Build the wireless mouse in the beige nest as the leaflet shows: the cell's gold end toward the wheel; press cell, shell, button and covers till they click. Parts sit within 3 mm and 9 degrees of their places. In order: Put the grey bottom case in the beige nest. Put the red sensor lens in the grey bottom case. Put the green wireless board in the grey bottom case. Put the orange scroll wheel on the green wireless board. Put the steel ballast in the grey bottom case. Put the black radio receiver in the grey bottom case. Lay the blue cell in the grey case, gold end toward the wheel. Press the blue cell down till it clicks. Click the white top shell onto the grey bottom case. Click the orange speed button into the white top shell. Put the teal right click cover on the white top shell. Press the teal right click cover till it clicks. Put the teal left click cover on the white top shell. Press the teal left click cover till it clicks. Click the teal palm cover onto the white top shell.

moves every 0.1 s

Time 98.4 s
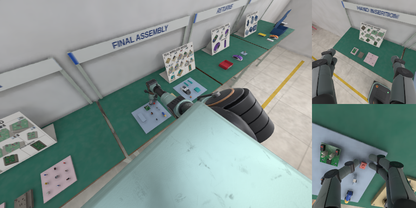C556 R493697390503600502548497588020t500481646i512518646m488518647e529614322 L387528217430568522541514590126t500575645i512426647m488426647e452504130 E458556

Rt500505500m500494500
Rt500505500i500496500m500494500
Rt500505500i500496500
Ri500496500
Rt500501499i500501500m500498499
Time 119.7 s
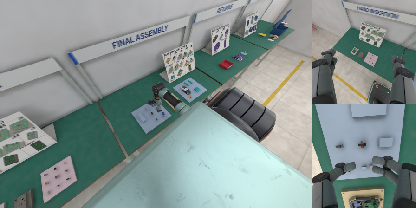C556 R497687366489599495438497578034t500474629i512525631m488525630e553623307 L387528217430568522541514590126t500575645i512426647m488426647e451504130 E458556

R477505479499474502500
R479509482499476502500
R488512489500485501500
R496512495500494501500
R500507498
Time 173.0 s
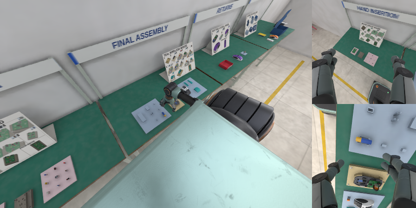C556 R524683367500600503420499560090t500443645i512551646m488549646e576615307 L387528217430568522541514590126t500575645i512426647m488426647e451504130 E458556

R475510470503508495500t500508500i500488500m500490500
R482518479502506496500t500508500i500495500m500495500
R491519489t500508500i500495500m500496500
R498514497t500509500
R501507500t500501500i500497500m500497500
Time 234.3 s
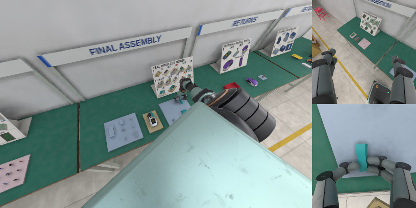C556 R557703398500600499406500466016t500482630i512515631m488515631e562606329 L387528217430568522541514590126t500575645i512426647m488426647e451504130 E458556

Rt500504498i500496498m500497498
Rm500497499
hold
Ri500498500
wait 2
R501491500
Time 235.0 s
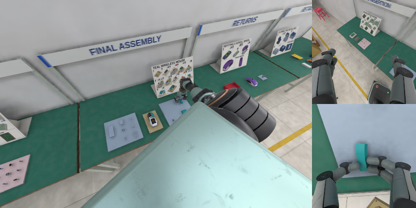C556 R557702398500600499406500466014t500482629i512514631m488514630e562606329 L387528217430568522541514590126t500575645i512426647m488426647e451504130 E458556

R501482500
R501474500
R499469498
R497466497t500504499i500497499m500497499
R492467494500500499500
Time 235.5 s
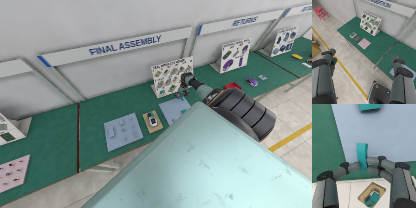C556 R556687398501600500406501466014t500483630i512513631m488514630e573604325 L387528217430568522541514590126t500575645i512426647m488426647e451504130 E458556

R480473487499500496500
R468482480498499493500
R459491475497499491500
R453496472497499490500
R452499471497498490500
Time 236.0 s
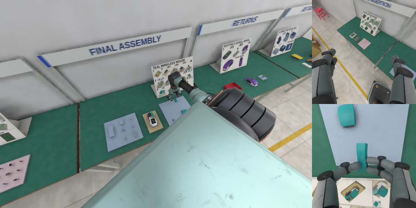C556 R537681386515599496407513465013t500483630i512513631m488513630e569610320 L387528217430568522541514590126t500575645i512426647m488426647e451504130 E458556

R454499471497498490500
R452499470497499490500
R453499471498499489500
R453500470497498489500
R453500470497498489500
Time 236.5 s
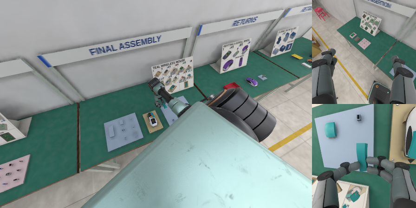C556 R513681371534594492412528461013t500483630i512513631m488513630e543621312 L387528217430568522541514590126t500575645i512426647m488426647e452504130 E458556

R453500471497499489500
R453500471498499489500
R455500471498498490500
R457502472498498490500
R464509477498499492500
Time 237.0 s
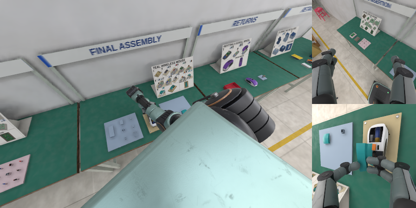C556 R491681357550586489420542457013t500483630i512513631m488513630e515620305 L387528217430568522541514590126t500575645i512426647m488426647e452504130 E458556

R475515484498499495500
R488516491499500497500
R498513497
R502507500
hold
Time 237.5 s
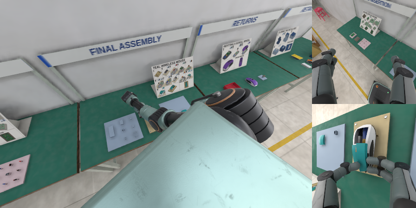C556 R484688352555583488422546456013t500483630i512513631m488513630e506615306 L387528217430568522541514590126t500575645i512426647m488426647e452504130 E458556

hold
hold
hold
hold
hold
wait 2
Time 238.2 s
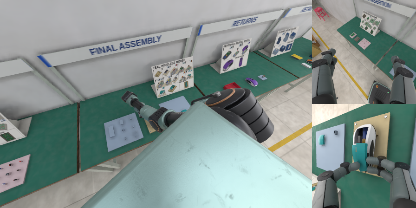C556 R484688353555583488422545456013t500483630i512513631m488513630e506616306 L387528217430568522541514590126t500575645i512426647m488426647e452504130 E458556

R502504500501499500500
R502509501
R502509500
R501507500501500500500
hold
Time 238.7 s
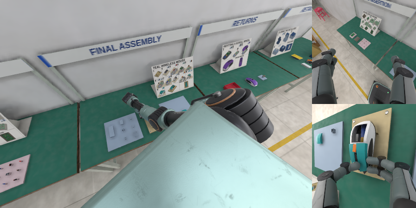C556 R485692353555583490423546456013t500483630i512513631m488513630e505615307 L387528217430568522541514590126t500575645i512426647m488426647e452504130 E458556

hold
R501499500
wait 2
Rt500502499i500499499m500499500
Rt500499500i500499500m500499500
Rt500498500i500502500m500502500
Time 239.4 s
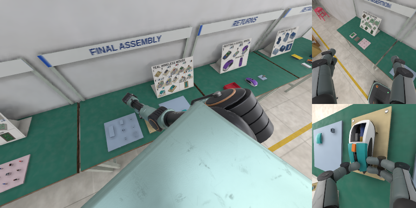C556 R485692353555583490423546456013t500483630i512513631m488513630e505615307 L387528217430568522541514590126t500575645i512426647m488426647e452504130 E458556

Rt500497500i500503500m500503500
Rt500496500i500505500m500505500
Rt500493500i500508500m500508500
Rt500493500
hold
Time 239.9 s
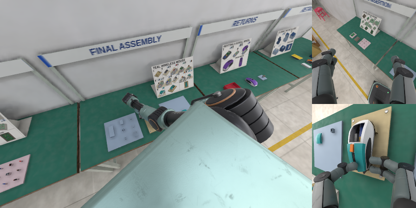C556 R485692353555583490423546456026t500476630i512520631m488520630e505615307 L387528217430568522541514590126t500575645i512426647m488426647e452504130 E458556

Rt500499499
Rt500502499
hold
Rt500502500
hold
hold
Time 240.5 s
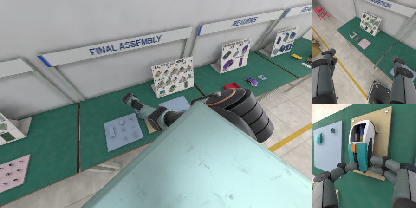C556 R485692353555583490423546456028t500477629i512522631m488522630e505615307 L387528217430568522541514590126t500575645i512426647m488426647e452504130 E458556

R501493500
R501488499t500504500i500495500m500496500
R503489497m500495500
R505495495t500504500i500495500
R504502496t500503500i500495500m500495500
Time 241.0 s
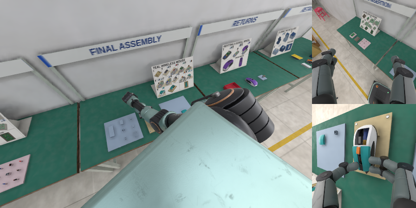C556 R486689352555583490423546456020t500481629i512517631m488518630e507617304 L387528217430568522541514590126t500575645i512426647m488426647e452504130 E458556

R503507498t500503500i500495500m500495500
R502508499t500503500i500495500m500495500
R501507500t500503500i500495500m500495500
R502505500t500504500i500500499m500501500
hold
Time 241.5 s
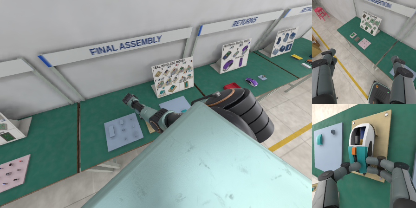C556 R486692352555583490423546456011t500485629i512513631m488514630e507616305 L387528217430568522541513590126t500575645i512426647m488426647e452504130 E458556

Rt500504500
hold
Rt500503501i500500501
Rt500503501i500500501
hold
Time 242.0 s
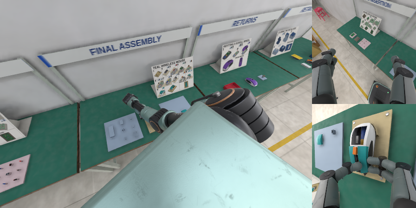C556 R486692352555583490423546456011t500487629i512514630m488516630e507616305 L387528217430568522541514590126t500575645i512426647m488426647e452504130 E458556

Rt500503501
R502504499t500501500
Rt500501499i500497499m500497499
hold
hold
Rt500502499
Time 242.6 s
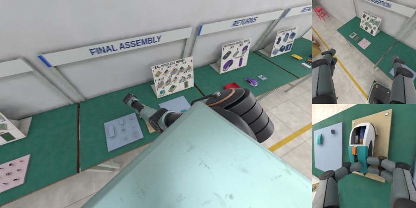C556 R485692352555583490423546456010t500487628i512514630m488515630e506616305 L387528217430568522541513590126t500575645i512426647m488426647e452504130 E458556

Rt500503499
Rt500504499i500497499m500498499
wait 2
R503500499t500505498i500496498m500497498
Rt500503499i500498499m500498499
Rt500499500i500499500m500499500
Rt500496501i500502500m500502500
R503499500t500494501i500504500m500504500
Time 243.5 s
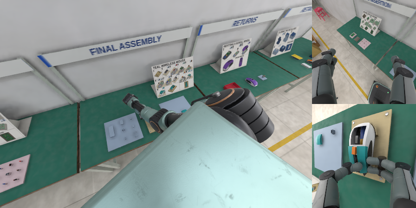C556 R486692352555583490423546456010t500487627i512514630m488515630e507616305 L387528217430568522541514590126t500575645i512426647m488426647e452504130 E458556

Rt500494501i500505500m500505500
Rt500491502i500507501m500506501
Rt500489503
Rt500493502
Ri500502500m500502500
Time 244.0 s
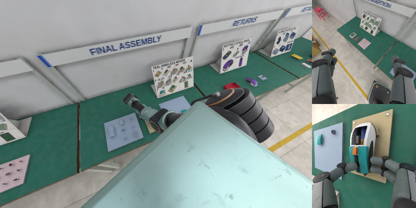C556 R486692352555583490423546456027t500477629i512521631m488521631e507617305 L387528217430568522541514590126t500575645i512426647m488426647e452504130 E458556

hold
Rt500501500
Rt500501500
hold
hold
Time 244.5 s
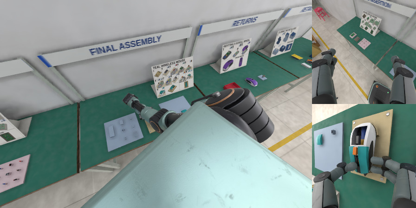C556 R486692352555583490423546456028t500477629i512522630m488522630e507617305 L387528217430568522541514590126t500575645i512426647m488426647e452504130 E458556

R501492500500500501500
R502485500501500504500
R506484501502501510500
R510487502503501516500
R512488502503501519500
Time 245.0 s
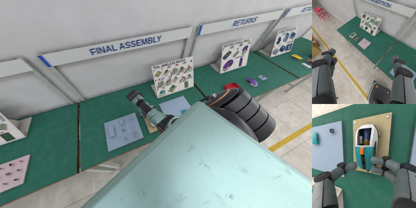C556 R488686352543590492417536458028t500477629i512522630m488522630e516622299 L387528217430568522541514590126t500575645i512426647m488426647e452504130 E458556

R513488503504501521500
R513489504504501522500
R512490504504501522500
R510491503503501518500
R508492501502501513500
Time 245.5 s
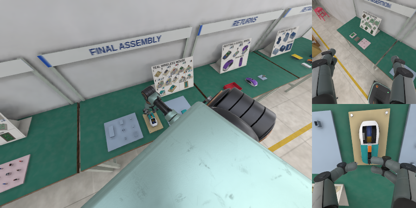C556 R493681354505600499408504461028t500477629i512522630m488522630e541627296 L387528217430568522541514590126t500575645i512426647m488426647e451504130 E458556

R504495500501500508500
hold
hold
hold
hold
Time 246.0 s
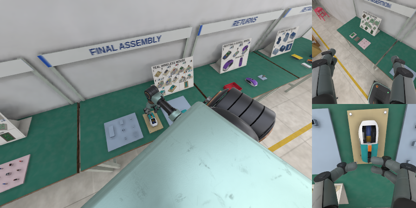C556 R493680354500600500408500461028t500477629i512522630m488522630e547627296 L387528217430568522541514590126t500575645i512426647m488426647e452504130 E458556

hold
R501500500
hold
R501500500
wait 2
Rt500499501i500501501m500501501
Rt500492508i500509508m500508508
Rt500475516i500526516m500526516
Rt500460516i500540516m500539516
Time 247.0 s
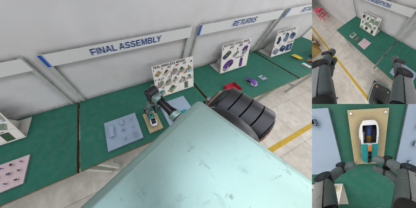C556 R493680355500600500408500461045t500469637i512531639m488531639e546627296 L387528217430568522541514590126t500575645i512426647m488426647e451504130 E458556

Rt500461509i500542508m500542508
Rt500474502
Rt500484498i500515498m500515498
hold
hold
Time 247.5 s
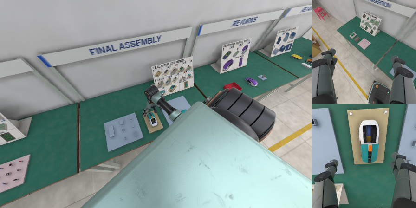C556 R493680355500600500408500461126t500426646i512573647m488573647e546627296 L387528217430568522541514590126t500575645i512426647m488426647e451504130 E458556

R510500501t500506500i500494500m500494500
R521500502t500512500i500488500m500488500
R534501504t500512500i500488500m500488500
R543502506t500509499i500489499m500489499
R551503507t500507500i500489500m500489500
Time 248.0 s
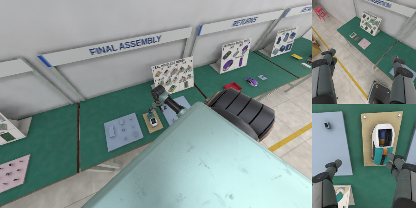C556 R506681356500600500408500461105t500438646i512560647m488560647e561624299 L387528217430568522541514590126t500575645i512426647m488426647e451504130 E458556

R555502508t500505500i500488500m500488500
R555503508t500505500i500488500m500488500
R556504508t500506500i500488500m500489500
R555505507t500508499i500495500m500495500
R554506507t500509499i500495500m500496500
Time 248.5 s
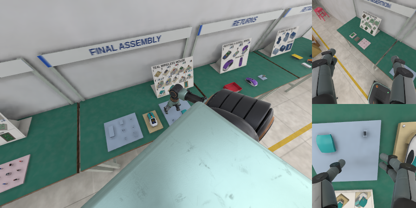C556 R535684361500600500408500461080t500447646i512544647m488544647e590605307 L387528217430568522541514590126t500575645i512426647m488426647e451504130 E458556

R554507508t500509500
R552508508t500500501i500496500m500496500
R548508507t500512500i500487499m500487499
R538509505t500503500i500499500m500499500
R524510503i500502500m500502500
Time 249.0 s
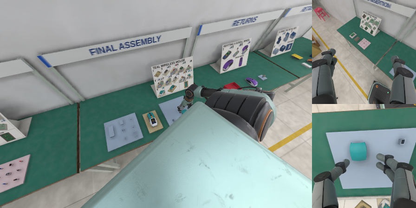C556 R561688364500600500408499461060t500459646i512536646m488536646e602586312 L387528217430568522541514590126t500575645i512426647m488426647e451504130 E458556

R511509501
R503505499
Ri500502500
hold
hold
hold
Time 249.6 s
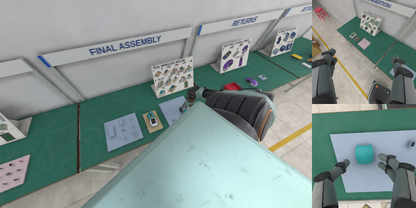C556 R564691365500600500408500461068t500457646i512542646m488542646e602587311 L387528217430568522541514590126t500575645i512426647m488426647e451504130 E458556

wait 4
R498499499
hold
hold
hold
R500504500
